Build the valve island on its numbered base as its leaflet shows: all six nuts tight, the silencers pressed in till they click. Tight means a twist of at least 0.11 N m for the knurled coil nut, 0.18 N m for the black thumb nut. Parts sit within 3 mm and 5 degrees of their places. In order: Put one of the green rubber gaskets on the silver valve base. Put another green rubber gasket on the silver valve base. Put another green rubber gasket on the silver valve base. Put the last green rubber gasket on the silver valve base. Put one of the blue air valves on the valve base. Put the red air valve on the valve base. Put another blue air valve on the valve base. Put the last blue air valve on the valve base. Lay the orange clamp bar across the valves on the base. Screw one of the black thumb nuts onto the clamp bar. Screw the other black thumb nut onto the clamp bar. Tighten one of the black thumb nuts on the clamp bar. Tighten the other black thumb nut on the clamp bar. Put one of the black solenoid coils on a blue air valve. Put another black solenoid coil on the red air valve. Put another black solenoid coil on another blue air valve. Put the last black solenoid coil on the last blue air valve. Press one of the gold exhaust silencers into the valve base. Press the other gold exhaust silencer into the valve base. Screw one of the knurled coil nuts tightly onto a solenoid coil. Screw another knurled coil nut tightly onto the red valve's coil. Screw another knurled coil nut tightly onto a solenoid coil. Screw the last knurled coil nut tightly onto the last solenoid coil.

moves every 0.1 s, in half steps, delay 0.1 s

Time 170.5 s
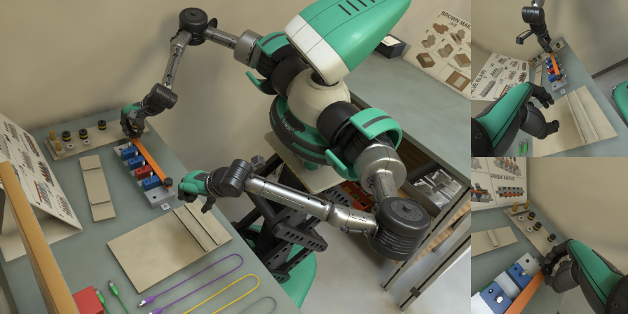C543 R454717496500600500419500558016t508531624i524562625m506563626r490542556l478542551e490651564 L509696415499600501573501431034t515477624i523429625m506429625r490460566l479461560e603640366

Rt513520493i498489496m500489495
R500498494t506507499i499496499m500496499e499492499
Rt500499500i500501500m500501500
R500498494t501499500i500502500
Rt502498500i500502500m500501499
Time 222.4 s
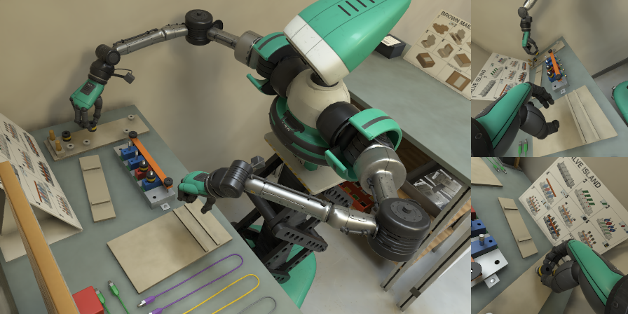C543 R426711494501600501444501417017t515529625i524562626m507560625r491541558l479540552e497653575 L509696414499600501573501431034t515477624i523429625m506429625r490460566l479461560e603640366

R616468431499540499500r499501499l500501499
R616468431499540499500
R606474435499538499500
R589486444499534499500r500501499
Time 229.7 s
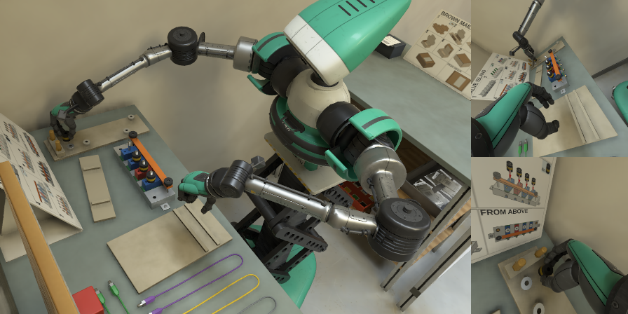C543 R399728498501600500408501540020t515529625i524563626m507565626r490540566l479539560e484659544 L509696414499600501573501431034t515477624i523429625m506429625r490460566l479461560e603640366

Rt500503499i500498499m500499499
Rt501508498i500497499m500498499r500500499l500500499
Rt501513496i499496498m499496498r500500497l500500497
Rt501513496i499494498m499494498l501500497
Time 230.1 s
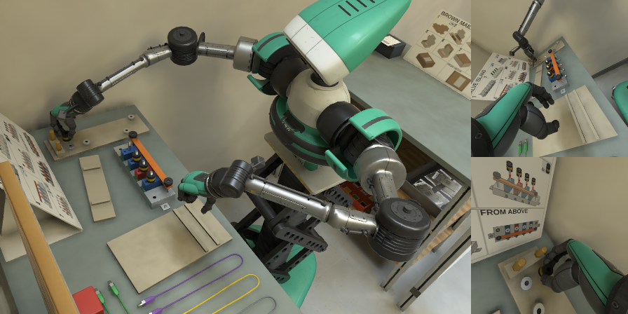C543 R399728498501600500408501540018t515530624i524563625m506565625r490540564l479539558e484659544 L509696414499600501573501431034t515477624i523429625m506429625r490460566l479461560e603640366

Rr500500497
Rt501511497r500500497l501501497
hold
Rr500500497l500500498
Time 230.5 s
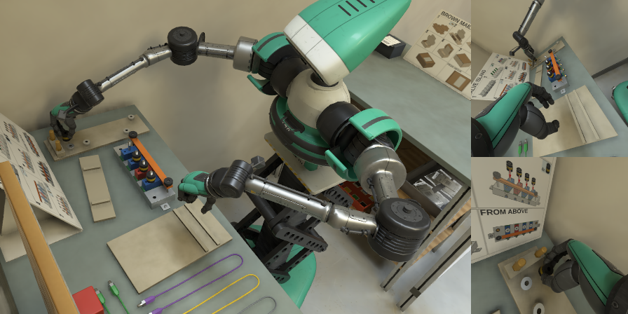C543 R399728498501600500408501540018t515531624i524563625m506564625r490540561l479540555e484659544 L509696414499600501573501431034t515477624i523429625m506429625r490460566l479461560e603640366

R500496500r500500497l500500498
R500488500
R500474500
R503454500501498499500r500501498l500501498e501476507
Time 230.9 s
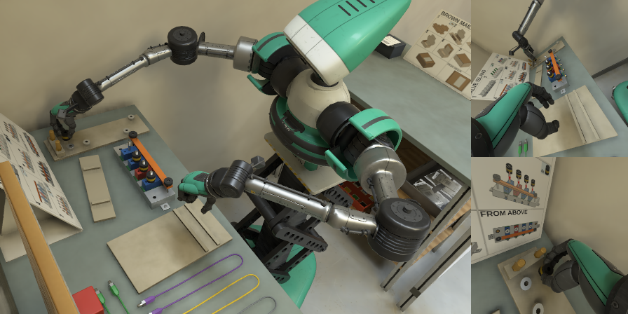C543 R399725498501600500408501540018t515531624i524563625m506564625r491540558l479540553e484658544 L509696414499600501573501431034t515477624i523429625m506429625r490460566l479461560e603640366

R509440498501494499500e502466514
R532440490500484500500e508472541
R562452485500470500500t500511497r499501499l500501499e513478566
R588464478500458500500e521484580
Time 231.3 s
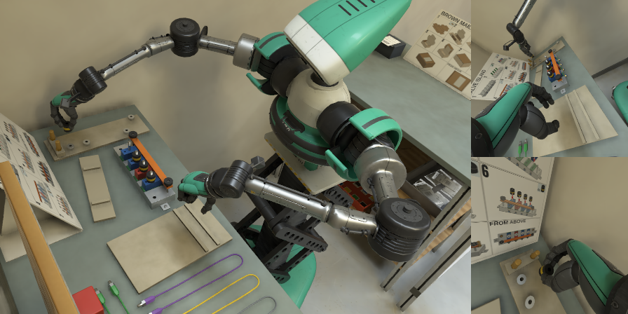C543 R405715496501600501405500530016t516531624i524560625m506565625r490541557l479541551e486652552 L509696414499600501573501431034t515477624i523429625m506429625r490460566l479461560e603640366

R602470473500448500500e527488581
R612474469501444499500m500493497r500502499e530492575
R614474468501442499500e530494567
R614476468501442499500e528494555
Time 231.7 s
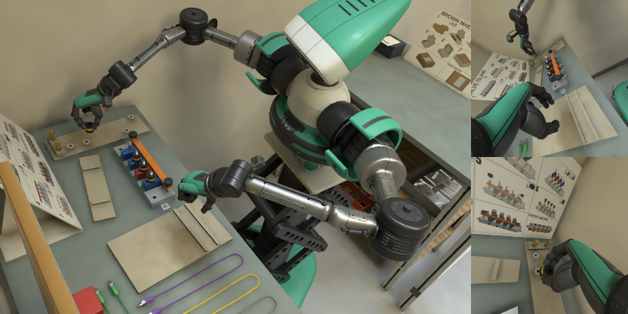C543 R427709490500600502400500493016t515531624i524560624m506564625r490543556l478541551e492650567 L509696414499600501573501431034t515477624i523429625m506429625r490460566l479461560e603640366

R611476468500442500500
R607478469499444499500
R599484473500450497500
R571492480500464497500
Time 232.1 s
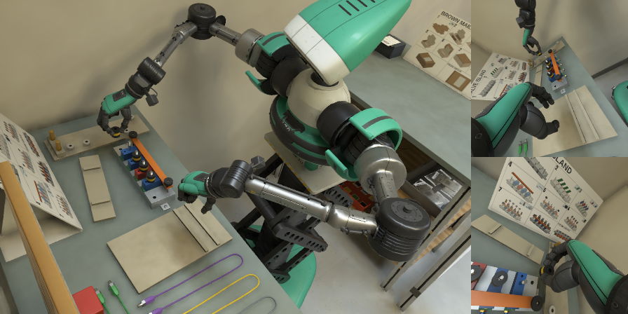C543 R450705483499600502412500453016t515531624i524560624m506564625r490543556l478541551e497650576 L509696414499600501573501431034t515477624i523429625m506429625r490460566l479461560e603640366

R542502487500478497500
R517506495
Rt499510497i499498500
R500500500
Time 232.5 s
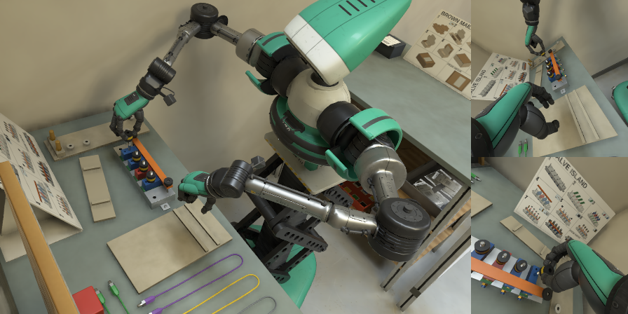C543 R453705482500600501415501448016t515531624i523560625m506564625r490543556l478541551e498651577 L509696414499600501573501431034t515477624i523429625m506429625r490460566l479461560e603640366

hold
hold
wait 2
R501500499
R503500497501500501500
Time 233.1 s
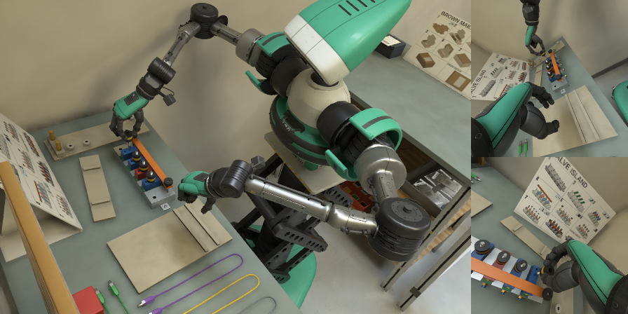C543 R453706482500600501415501448016t515532624i523560625m506565625r490543556l478541551e498651577 L509696414499600501573501431034t515477624i523429625m506429625r490460566l479461560e603640366

R504502496
R504502496
R503502497
R501502499
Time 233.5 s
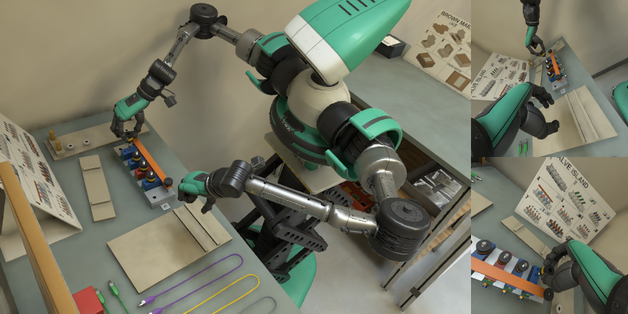C543 R454706481500600502415501448016t515532624i523560625m506565625r490543556l478541551e497651576 L509696414499600501573501431034t515477624i523429625m506429625r490460566l479461560e603640366

R501508499501498501500
R501516499
R500526500500500500500
R499530501
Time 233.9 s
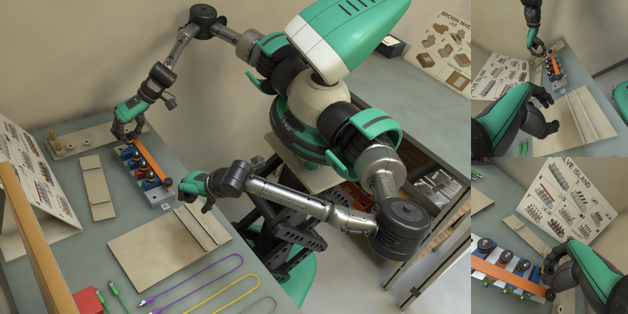C543 R454710481499600502415501447016t515531624i523560625m506565625r490543556l478541551e497651576 L509696414499600501573501431034t515477624i523429625m506429625r490460566l479461560e603640366

R499532501
R500530500
R499526501
R499520501
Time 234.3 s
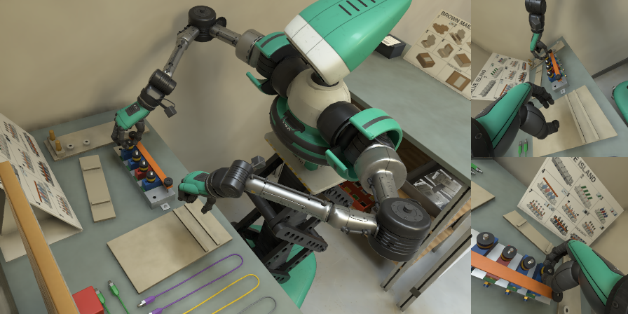C543 R454716481500600502415501447016t515531624i523560625m506564625r490543556l478541551e497653575 L509696414499600501573501431034t515477624i523429625m506429625r490460566l479461560e603640366

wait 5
Rt499505499i500499500m500497499
R500502500t500499500i500499500m500499500
Ri500501500m500501500
Rt500499500i500502500m500502500
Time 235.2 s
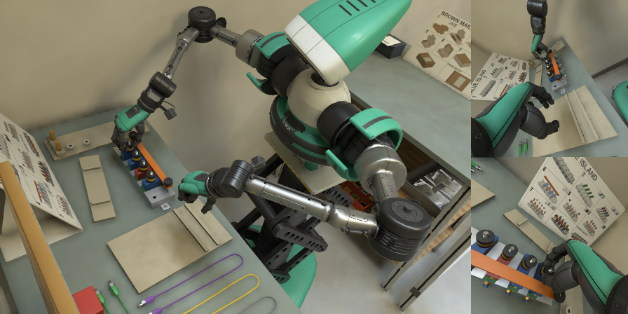C543 R454716481499600502415500448018t515529624i523560625m506564625r490543556l478541551e497653575 L509696414499600501573501431034t515477624i523429625m506429625r490460566l479461560e603640366

Rt500499500i500503500m500503500
R500496500t500498500i500504500m500503500
R500482500t500493500i500509500m500506500r500499504l500500502
R500470500t500494500m500504500r500499503l500499503
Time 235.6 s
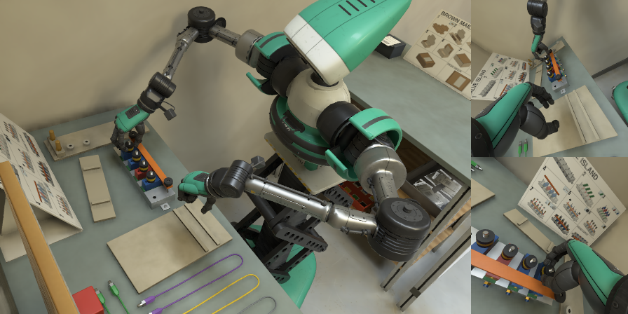C543 R454715481499600502415501448025t515526624i523565625m506569625r490543556l478541551e497653575 L509696414499600501573501431034t515477624i523429625m506429625r490460566l479461560e603640366

R500476500r500498507l501498506
Rt500499500i501503500r500499504l500499503
Rr500500504
Rr500500502l500500502
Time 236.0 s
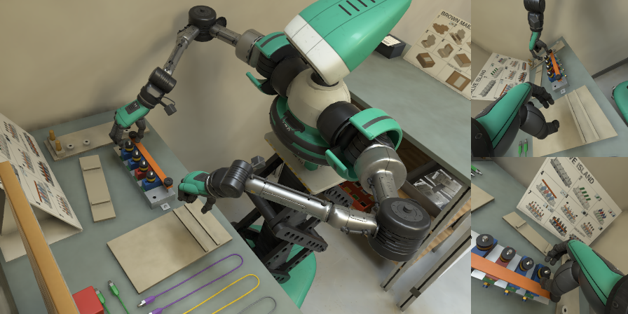C543 R454712481499600502415501448034t515522624i524571625m506571625r490541562l478540556e497653576 L509696414499600501573501431034t515477624i523429625m506429625r490460566l479461560e603640366

R500498500t500503500i500498500m500498500r500499504l501499504
R501486501t500505500i500496500m500496500r500499503e501492501
R497472500t500505500i500496500e500484500
R476466500500496500500i500496500m500496500
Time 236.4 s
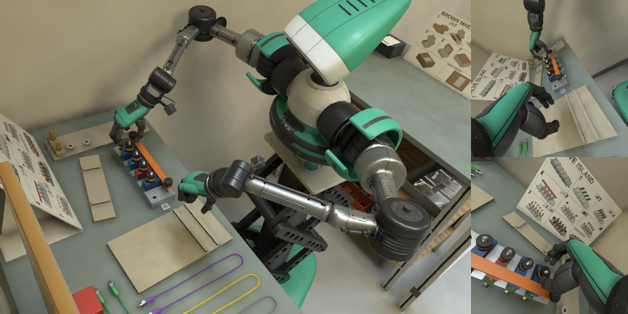C543 R454710481499600502415500448026t515526624i524568625m506568625r490540566l479539559e497651576 L509696414499600501573501431034t515477624i523429625m506429625r490460566l479461560e603640366

R446474500500492500500t501507498i499497499m500497499r500500499l500500499
R408490499500488500500t500501500i500499500m500499500r499500500l500500501
R381510499499484499500t500507498i500497499m500498499r500500499l500500499
R365520500499482499500t501514496i499493499m500493498r500500497l500501498
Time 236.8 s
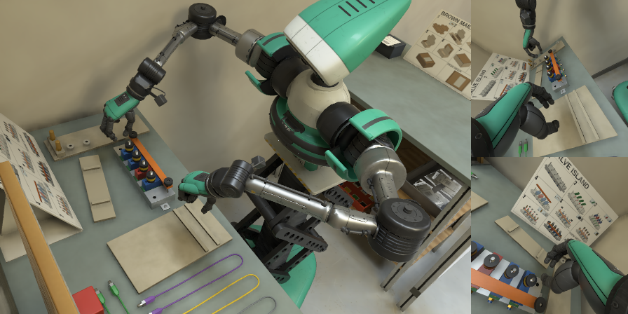C543 R437708481500600502419501441020t515531624i524565625m506565624r490540566l479539560e494650571 L509696414499600501573501431034t515477624i523429625m506429625r490460566l479461560e603640366

R363522500500482500500t500499500i500501500m501500500r501500500l501500500
R365520500499482501500t500504499i500498500m500498500r500500499l500500499
R373520499499482501500t499490503i501504501m500504502r500500502l500500501
R392516500497484503500l500500501
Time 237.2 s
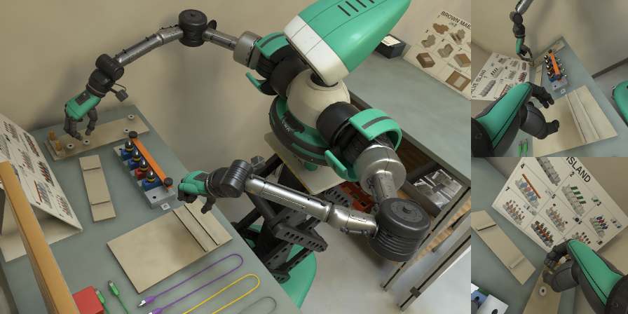C543 R410712482501600502428502431012t515535622i524563625m506563624r490540565l479539558e487654556 L509696414499600501573501431034t515477624i523429625m506429625r490460566l479461560e603640366

R421514498499488501500
R455508500
hold
R499500501
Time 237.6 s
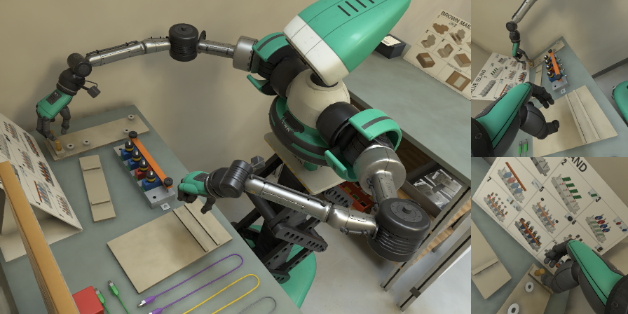C543 R399714481501600501432502427021t515529624i524565625m506565625r490540566l479539559e484657545 L509696414499600501573501431034t515477624i523429625m506429625r490460566l479461560e603640366

hold
hold
hold
R500510500e501496499
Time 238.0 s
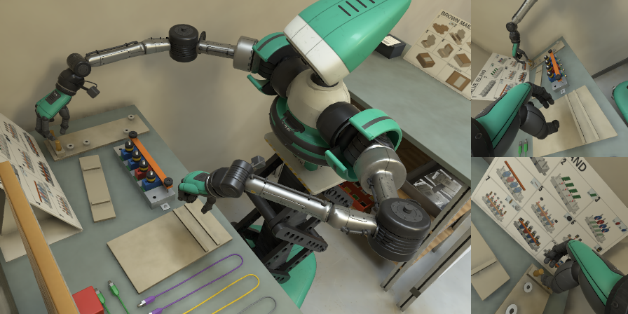C543 R399714482501600501431501427021t515529624i524565625m506565625r490540566l479539559e484657545 L509696414499600501573501431034t515477624i523429625m506429625r490460566l479461560e603640366

R501518501
R500528503
R501536501
R500530500
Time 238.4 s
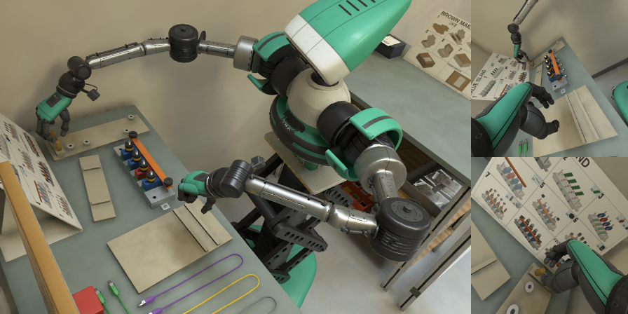C543 R399719482501600501431501427021t515529624i524565625m506565625r490540566l479539559e484658545 L509696414499600501573501431034t515477624i523429625m506429625r490460566l479461560e603640366

R500520500
R500508500
R500502500
hold
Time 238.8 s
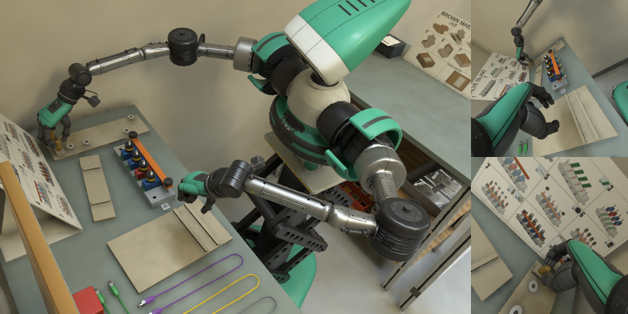C543 R399722482501600501431501427021t515529624i524565625m506565625r490540566l479539559e484660544 L509696414499600501573501431034t515477624i523429625m506429625r490460566l479461560e603640366

hold
Rt500506500i500496500m500495500
hold
Ri500496500m500495500
Rt500505500i500496500m500495500
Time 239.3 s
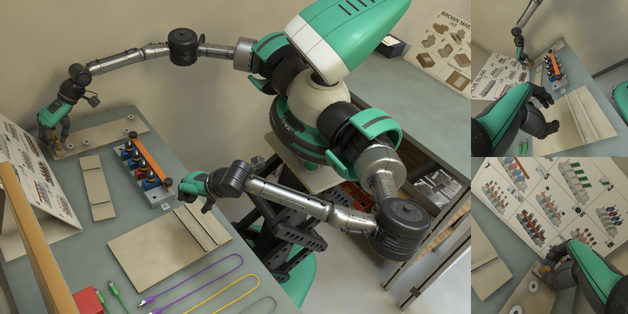C543 R399722482501600501431501427012t515534624i524561625m506560625r490540566l479539559e484660544 L509696414499600501573501431034t515477624i523429625m506429625r490460566l479461560e603640366

Rt500504500i500496500m500495500
Rt500504500i500496500m500495500
Rt500499499i500495500m500500499
Rt500504499i499499500m500498499
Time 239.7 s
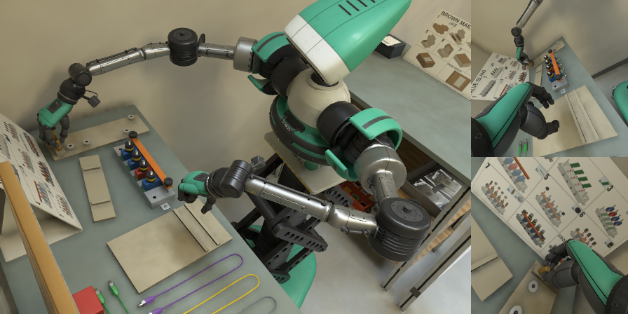C543 R399722482501600501431501427007t515535625i524558626m506557626r490540566l479539559e484660544 L509696414499600501573501431034t515477624i523429625m506429625r490460566l479461560e603640366

Rt501511497i499498499m500496498r500500498l500500498
Rt501513496i499498498m500495498r500500497l501500497
Ri499496498
R500494500t501510497i499494498m500494498r500500497l501501497
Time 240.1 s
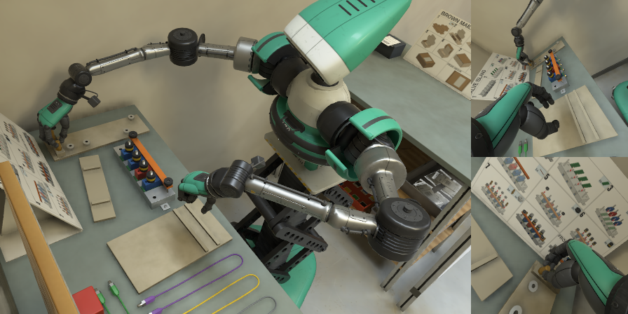C543 R399722482501600501431501427005t515538624i524559625m506558626r490540563l479539557e484660544 L509696414499600501573501431034t515477624i523429625m506429625r490460566l479461560e603640366

R500482500r500500497
R501462499l500500498
R504442499r500500497l500500498
R525442489500496500500
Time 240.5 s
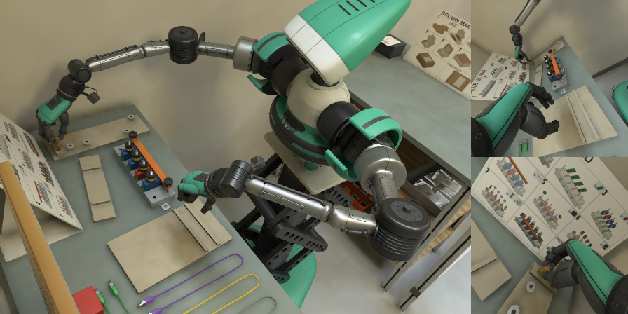C543 R399716482501600501431501427005t515537624i524558625m506557626r490540560l479540554e484657545 L509696414499600501573501431034t515477624i523429625m506429625r490460566l479461560e603640366

R554456476500490500500r500501497l500501498
R587476462497486500500e511478554
R609488451497482500500t501512496m499494497l500501498e514484555
R623496446497478500500t501513496m499493497r499501499e513488545
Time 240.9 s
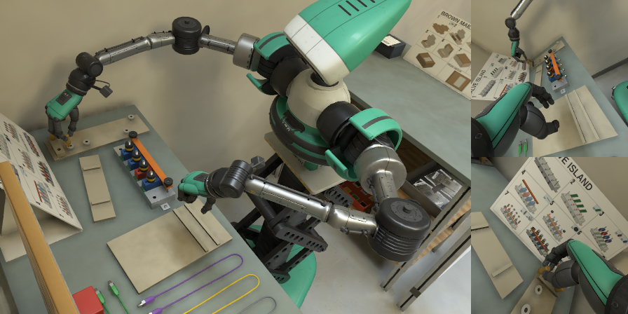C543 R415710475500600500438500422005t515537624i524558625m506557626r490541558l479541552e487653555 L509696414499600501573501431034t515477624i523429625m506429625r490460566l479461560e603640366

R628496442500476500500t502515495i498493498m499492496l500501499e510492529
R628496442499478499500r500501499e507492520
R628500442499478499500t501514495r500501499e504494510
R626500443497478500500t501513495i499492497m500493497
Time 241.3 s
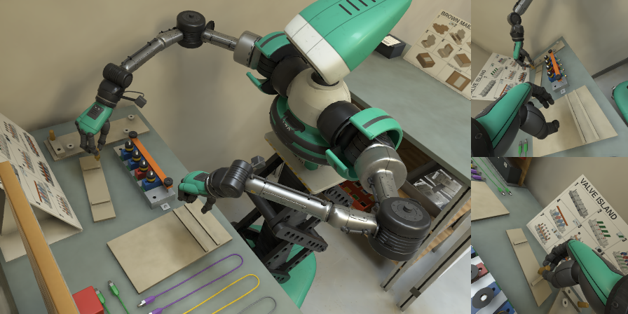C543 R440709463499600499451499413004t515538624i524558626m505556625r490542557l478542551e488651560 L509696414499600501573501431034t515477624i523429625m506429625r490460566l479461560e603640366

R625496442497478500500
R626500443497478500500
R626498443499478501500
R615504448499480501500e490494468
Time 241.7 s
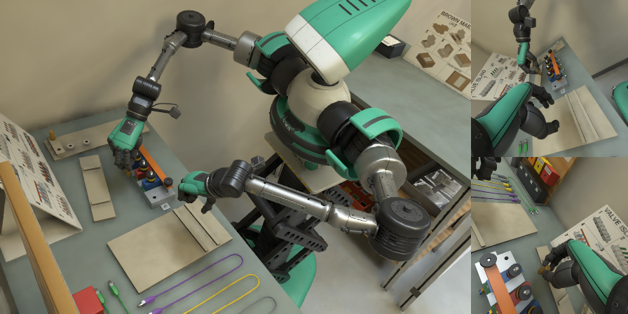C543 R465709451498600497465497406004t515538624i524558625m506556625r490542556l478542551e488651558 L509696414499600501573501431034t515477624i523429625m506429625r490460566l479461560e603640366

R593516457499482499500
R561526472499488499500
R529530487t500509497i498495498m500496498r500501499
R509522498
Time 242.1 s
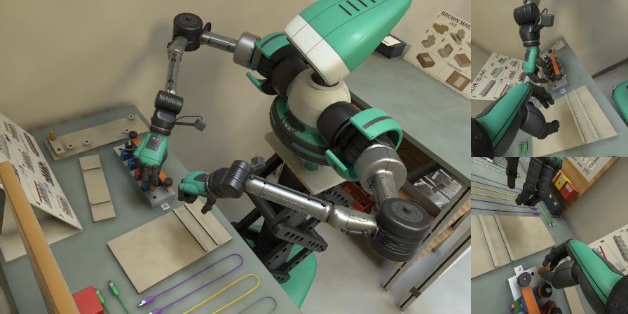C543 R479713444499600497473496404004t515538624i524558625m506556625r490542556l478542551e486652553 L509696414499600501573501431034t515477624i523429625m506429625r490460566l479461560e603640366

R499512501
hold
R500500500
hold
hold
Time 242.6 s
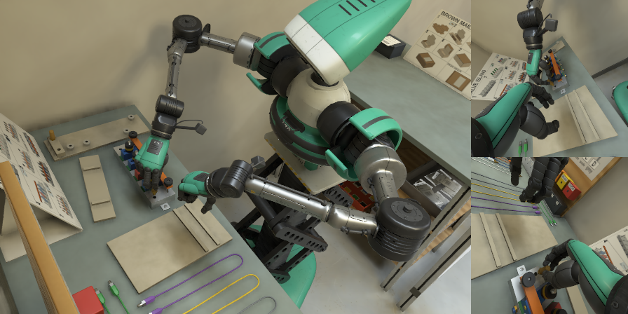C543 R479715444499600496473496404005t515538624i523558625m506556625r490543556l478542551e486653553 L509696414499600501573501431034t515477624i523429625m506429625r490460566l479461560e603640366

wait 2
R500502500t501513495i499492497m500494497
R500504500t501514495
R500508500
R499512501
R500514503
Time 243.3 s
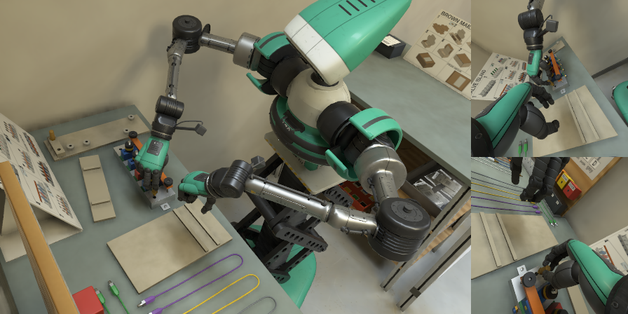C543 R479716444499600496473496404004t515538624i524558625m506556625r490543556l478542551e486653553 L509696414499600501573501431034t515477624i523429625m506429625r490460566l479461560e603640366

R501514501501500501500
R501512499
R501510499
hold
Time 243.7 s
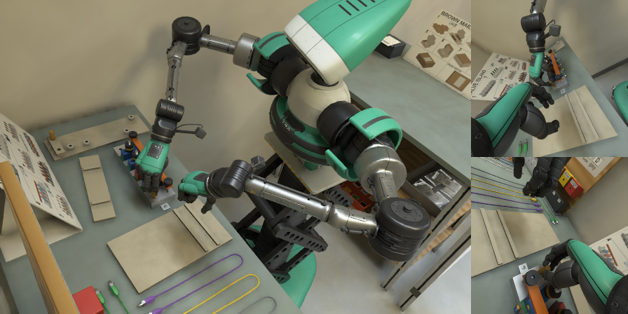C543 R479719444499600497473497404004t515538624i524558625m506556625r490543556l478542551e486654552 L509696414499600501573501431034t515477624i523429625m506429625r490460566l479461560e603640366

hold
hold
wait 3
R500502500
R499506501
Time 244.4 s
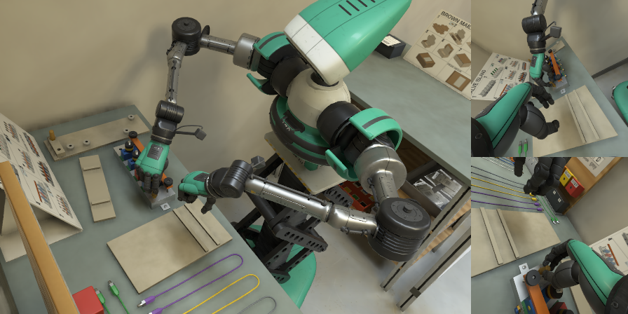C543 R479719444498600497473497404004t515538624i524558625m506556625r490543556l478542551e486655552 L509696414499600501573501431034t515477624i523429625m506429625r490460566l479461560e603640366

R500512500
R500514500
R500514500
R500510500
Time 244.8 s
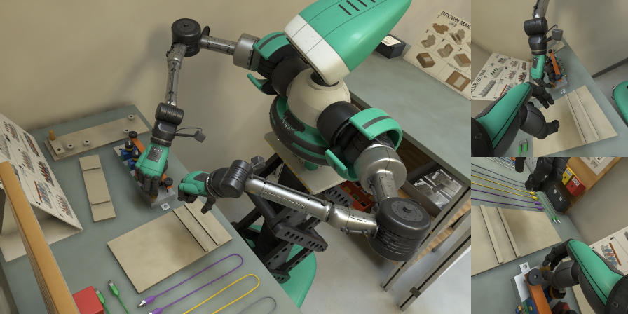C543 R479721444498600497473496404004t515538624i524557625m506556625r490543556l478542551e486656552 L509696414499600501573501431034t515477624i523429625m506429625r490460566l479461560e603640366

R500510500t501516494i498491497m500493497
Rt501518493i498490496
Rt501520492i497489496m500491496
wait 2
R499504501m500492496
R499502501
R500498500
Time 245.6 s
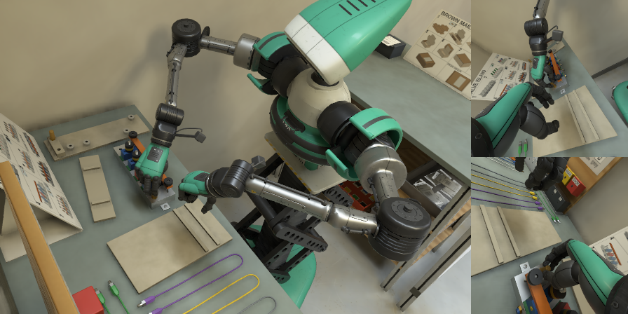C543 R479721444498600497473496404004t515538624i523558625m506556625r490543556l478542551e486656552 L509696414499600501573501431034t515477624i523429625m506429625r490460566l479461560e603640366

R500496500
R500496500t501517494i498490496m500493497
Rt500514496i499492497m500494498
R500496500t500516494i499491496m500493497
Rt501518493i498489496m499492496
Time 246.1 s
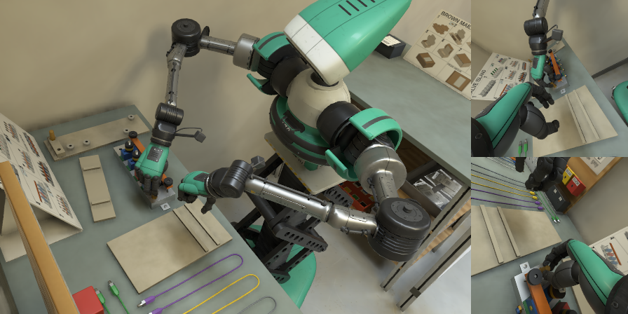C543 R479721444498600497473497404006t515537625i524559625m506557626r490543556l478542551e486656552 L509696414499600501573501431034t515477624i523429625m506429625r490460566l479461560e603640366

Rt500511496i498493498m500495498
R500496500t500504499i499498499m500498499
Rt500499500i500501500m500501500
R500496500t500499500i500501500m500501500
Rt500498500i500502500m500502500
Rt500498500i500502500m500503500
Rt500494500i500506500m500507500r500499501l500499501
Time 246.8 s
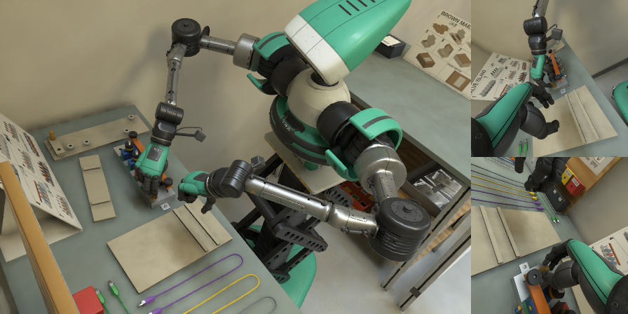C543 R479721444498600497473497404010t515535625i524561625m506559626r490543556l478542551e486655552 L509696414499600501573501431034t515477624i523429625m506429625r490460566l479461560e603640366

Rt500493500i500506500m500507500r500499502
Rt500495500i500503500r500498506l500498505
Rr500499504l500499504
R500498500
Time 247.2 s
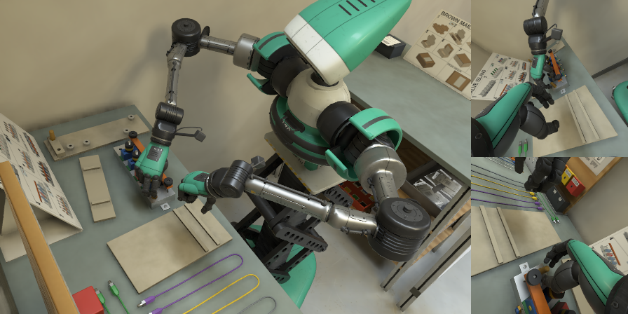C543 R479721444498600497473497404022t515529625i524565625m506566626r490541561l478540555e486655552 L509696414499600501573501431034t515477624i523429625m506429625r490460566l479461560e603640366

R500490500r500498503l501499503
R500478500r500498503e500484500
R501460501r500499503l501499503
R499444501r500500502
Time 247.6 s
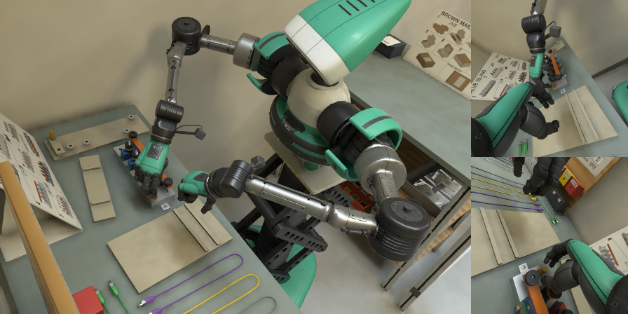C543 R479715444498600497473497404022t515528625i524565625m506566626r490539564l479539558e486653553 L509696414499600501573501431034t515477624i523429625m506429625r490460566l479461560e603640366

R488442508500504500500
R471450515501510499500r500501501
R440470532500520497500r500501501
R410490546500528497500
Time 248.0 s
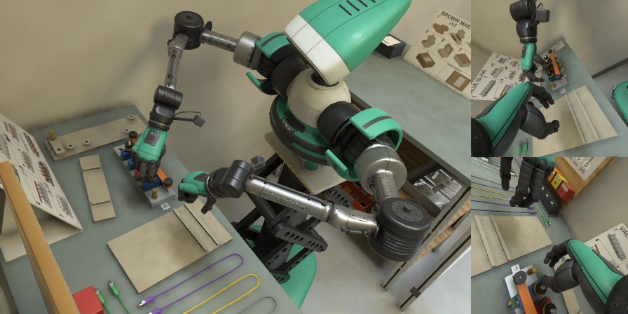C543 R473707447499600497466497406022t515528625i524565625m506566626r490540565l479539559e487650556 L509696414499600501573501431034t515477624i523429625m506429625r490460566l479461560e603640366

R391506558500534497500e511500533
R386510562501538499500e510498526
R385510563501538499500
R385508563501538499500
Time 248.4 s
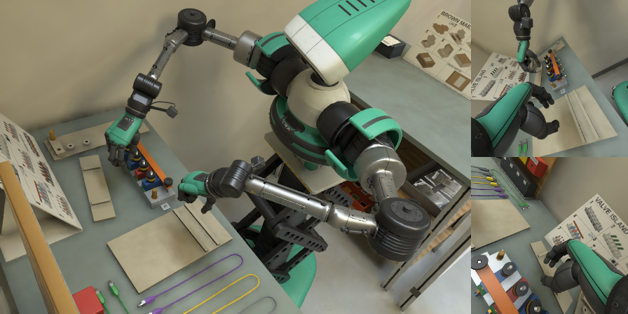C543 R448709461500600498441499419022t515528625i524565625m506566626r490540566l479539559e489650562 L509696414499600501573501431034t515477624i523429625m506429625r490460566l479461560e603640366

R382510563501538499500
R383510562501540499500
R383510562500540500500e494498487
R385510560501538501500
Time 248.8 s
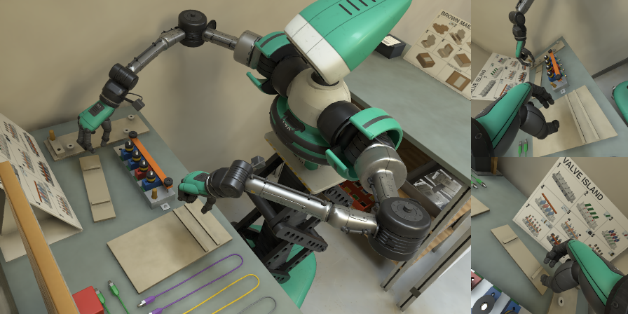C543 R424711475501600499421500438022t515528625i524565625m506566626r490540566l479539559e489651562 L509696414499600501573501431034t515477624i523429625m506429625r490460566l479461560e603640366

R383508562501538501500
R385510560503538500500
R386510559503538500500
R395508554501534501500
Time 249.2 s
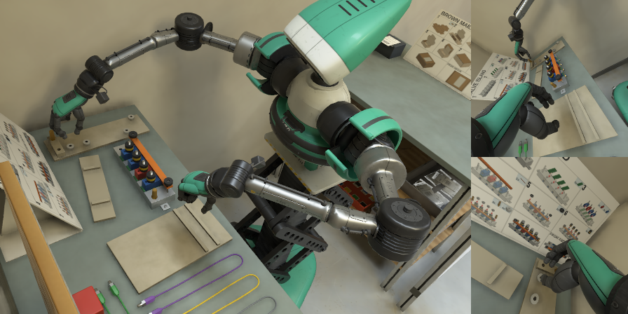C543 R404713486502600500409502458022t515528625i524565625m506566626r490540566l479539559e486653554 L509696414499600501573501431034t515477624i523429625m506429625r490460566l479461560e603640366

R421506541501526501500
R448504525501518501500
R475500511
R491498502500504503500
